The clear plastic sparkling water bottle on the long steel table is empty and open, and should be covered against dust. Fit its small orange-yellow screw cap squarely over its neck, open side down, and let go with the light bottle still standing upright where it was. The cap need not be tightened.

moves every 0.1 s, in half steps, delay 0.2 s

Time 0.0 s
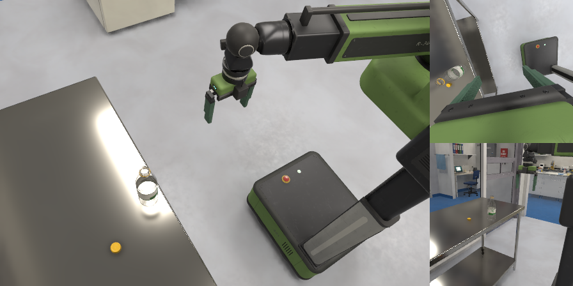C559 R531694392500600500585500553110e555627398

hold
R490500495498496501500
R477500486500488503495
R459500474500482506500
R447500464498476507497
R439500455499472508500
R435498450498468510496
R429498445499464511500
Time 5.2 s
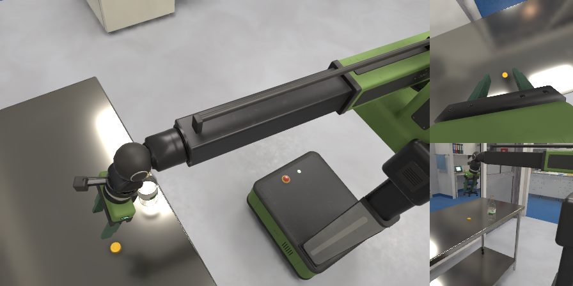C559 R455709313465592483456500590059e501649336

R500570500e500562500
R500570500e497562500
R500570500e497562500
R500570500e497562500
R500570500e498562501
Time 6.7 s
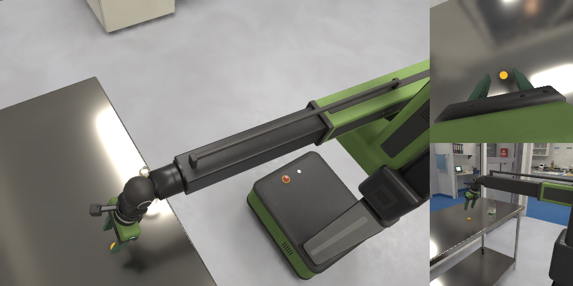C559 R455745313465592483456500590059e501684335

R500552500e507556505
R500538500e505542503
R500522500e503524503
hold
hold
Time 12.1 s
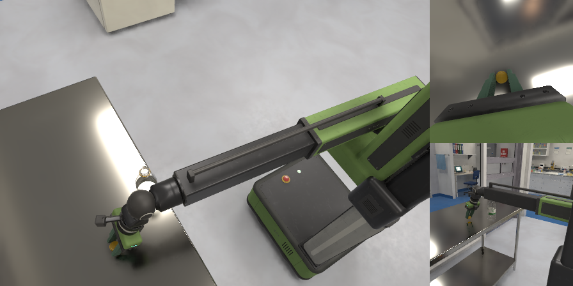C559 R454762312464591482456500590031e500700335

R500426500e510438505
R500426500e507438505
R500428500e503438503
R500426500e505438503
R500426500e503438503
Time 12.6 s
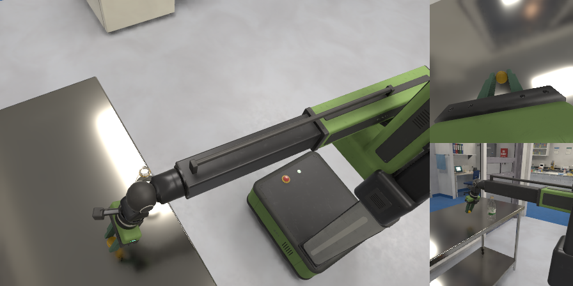C559 R454749312462591482456500590031e501688336

R500428500e503438503
R500428500e501438502
R500430500e501438502
R500428500e503438503
R500430500e501438502
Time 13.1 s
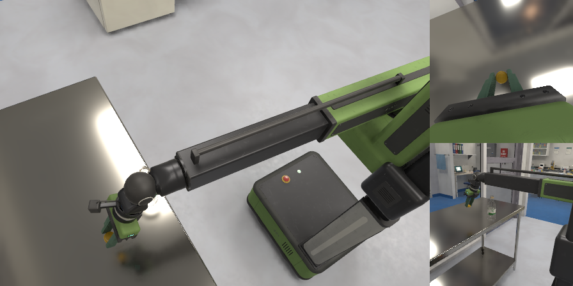C559 R454737312462591482456500590031e502678336

R500428500e501438502
R500428500e503438503
R500428500e503438503
R498428501e503438503
R498430501e501438502
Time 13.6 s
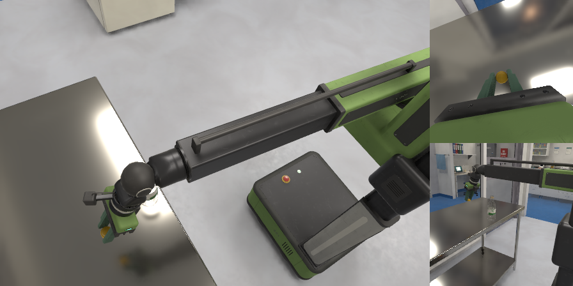C559 R454725312462591482456500590031e501665336

R498436501e497438500
R501446502e493444498
R500460500e496458498
hold
hold
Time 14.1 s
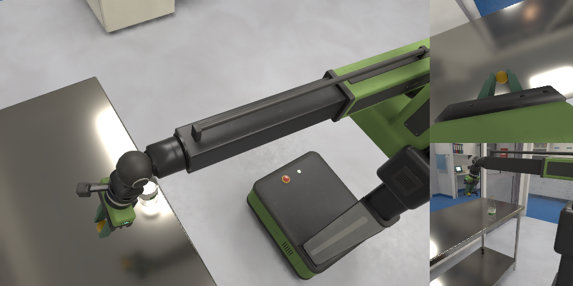C559 R454712312463591482456500590031e501651335

R500498500
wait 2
R506498516
R512498532500502500500
R520500551500504500500
R526500560
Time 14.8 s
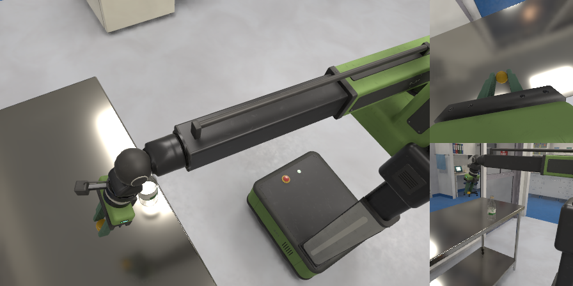C559 R454711312464591482456500590031e501650335

R529500570500506500500
R530500574500506500500
R534500579500508500500
R537500582500508500500
R538500584500508500500
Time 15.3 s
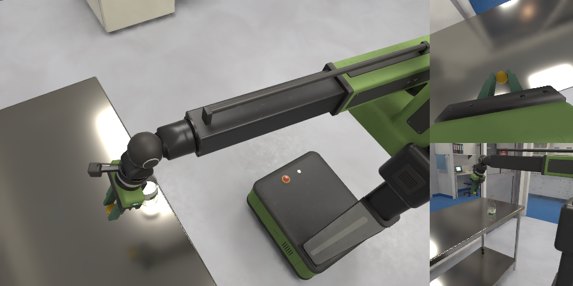C559 R459711324463591483459500591031e506650346

R540500582500508500500
R541500578
R540500577502506499500
R538500571502506499500
R535500565502508499500
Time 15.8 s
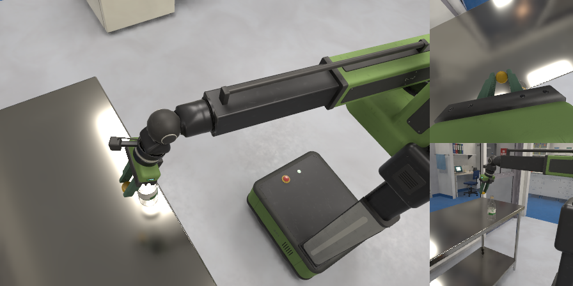C559 R466711340462591485464500593031e515650359

R533500556
R528500547500506500500
R519500531
hold
hold
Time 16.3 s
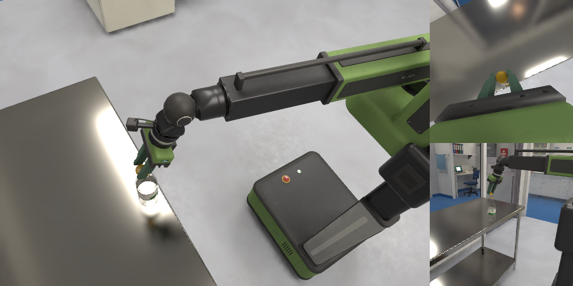C559 R473711352461591487467500595031e523650369

hold
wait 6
R499500498
R497500497
hold
hold
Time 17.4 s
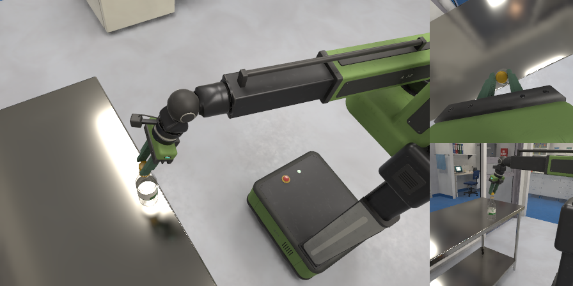C559 R475711354461591487468500595031e524650371

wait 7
R500504500
R500514500e500514500
R500524500e500524500
R500528500e498528501
R500522500
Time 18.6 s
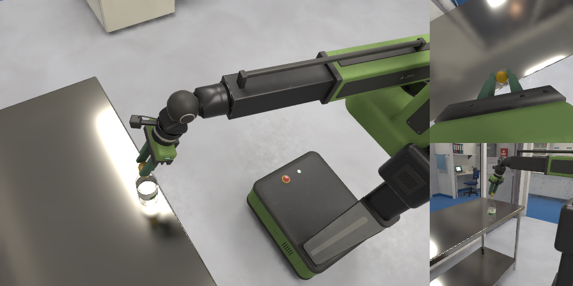C559 R474713354461591487468500595031e524651371

hold
hold
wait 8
R500506500
R500508500
R500508500
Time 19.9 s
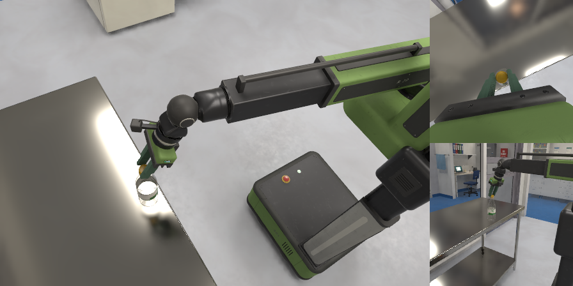C559 R474715354461591487468500595031e524654371

hold
hold
hold
hold
R498504501
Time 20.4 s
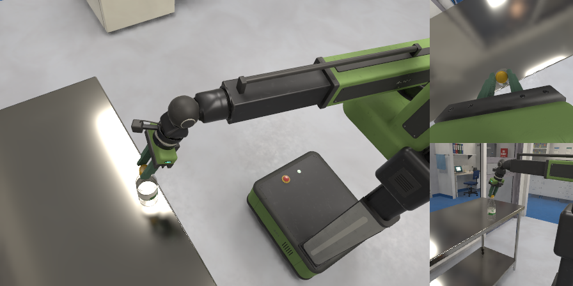C559 R474716354461591487468500595031e524655371

hold
hold
hold
hold
R500502500500500497539
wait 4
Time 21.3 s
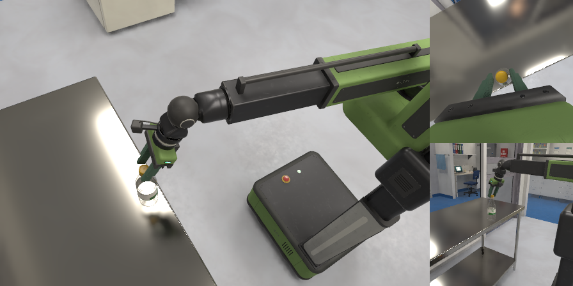C559 R474717354461591487468500595051e524655371

hold
R498500501
hold
hold
R500498500
R500488500e502488499
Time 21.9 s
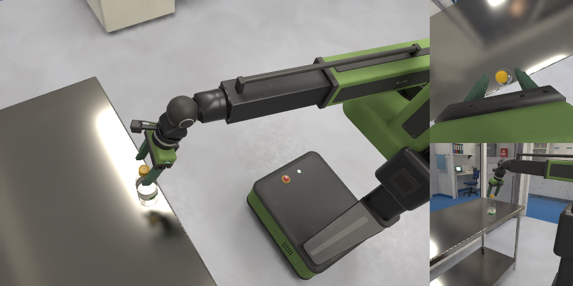C559 R474717354462591487468500595070e524655371

R500472500e502472499
R500452500e503456500
R500436500e507444502
R500426500e511440504
R500424500e510438502
R500426500e507438502
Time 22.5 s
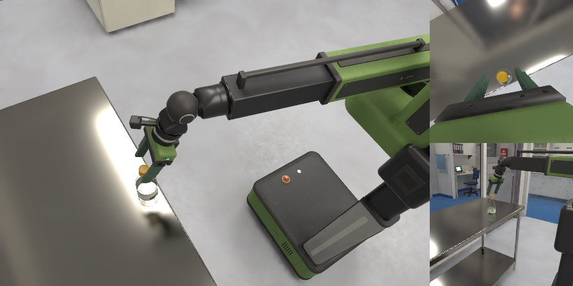C559 R474711354461591487468500595070e524650371

R498428501e504438502
R498430501e500438500
R498428501e501438502
R500430500e503438500
R500436500e499438498
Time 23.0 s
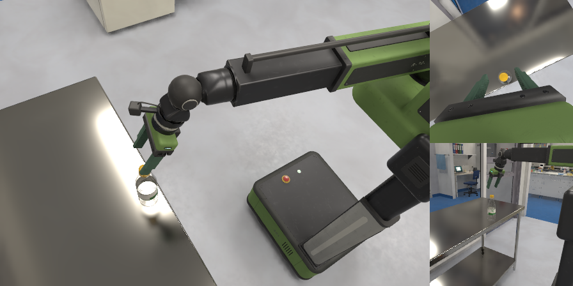C559 R474698354460591486468500595070e525637371

R500448500e492446497
hold
hold
hold
hold
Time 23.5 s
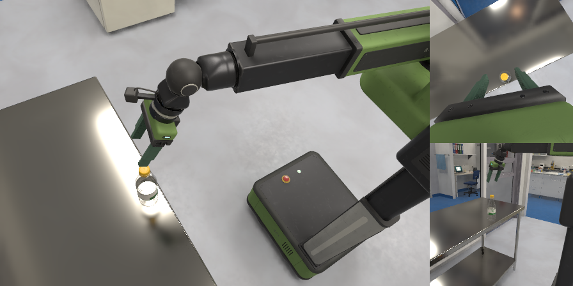C559 R474687354461591487468500595070e524626371

hold
hold
hold
hold
hold
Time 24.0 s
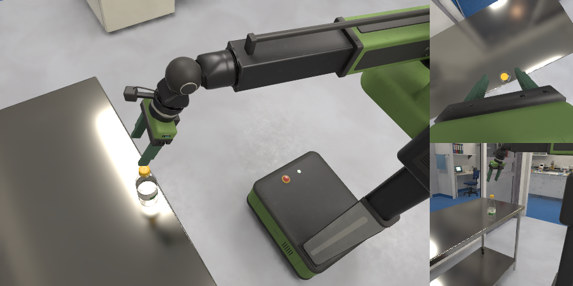C559 R474687354462591487468500595070e524625371

hold
hold
hold
hold
hold
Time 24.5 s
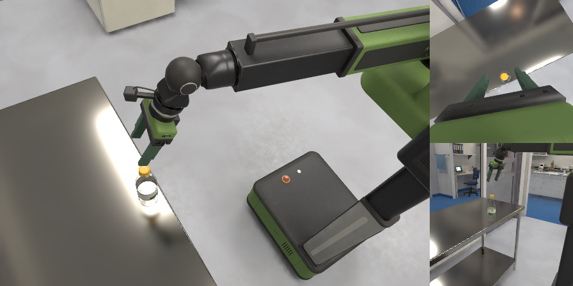C559 R474687354462591487468500595070e524625371

done
